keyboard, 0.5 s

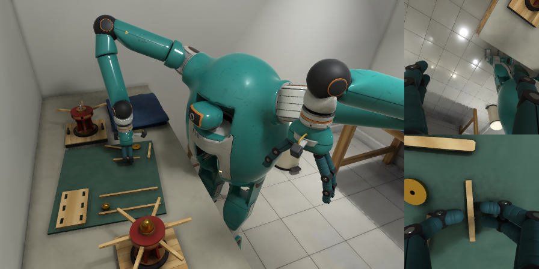R -278 771 925, 0 100 0, 21 0 -98, 22, tips 0 -20 129, 12 19 130, -12 19 130. L 230 426 462, 0 100 0, -75 0 66, 126, tips 0 75 145, 12 -74 147, -12 -74 147. Base. Camera 792, 2 57 82, 100 -4 0

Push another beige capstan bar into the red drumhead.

R> a1 f9 w1 x1 thumb 0 2 0 index 0 -2 0 middle 0 -3 0
